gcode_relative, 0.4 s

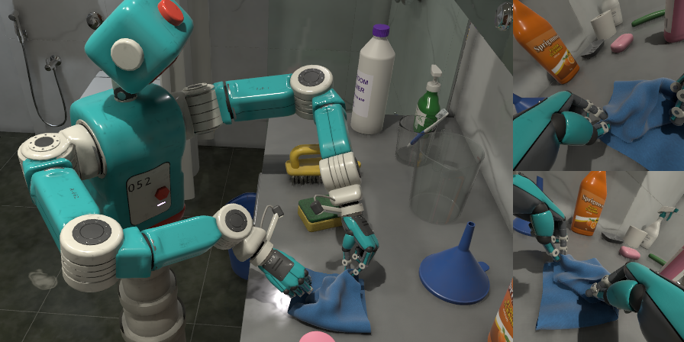R 418 93 33, 18 53 -83, 98 -6 17, 0, tips 6 34 81, 13 27 81, 4 30 45, -6 27 39, -14 27 35. L 444 163 38, 7 -43 -90, -99 -16 0, 0, tips 8 -26 81, 11 -36 82, 4 -30 42, -6 -28 37, -14 -28 34. Camera 789 -336 654, -62 53 -58, 65 76 1

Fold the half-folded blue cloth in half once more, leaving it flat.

T1 G91 G1 X2.0 Y-3.1 Z2.8 A-2.5 B2.4 C7.4 S15.8
T1 M100 (thumb) -1.7 -33.9 6.2
T1 M100 (index) -5.0 31.4 6.9
T1 M100 (middle) -0.1 -1.5 2.9
T1 M100 (ring) 0.0 0.1 3.4
T1 M100 (little) -0.3 -1.1 4.1
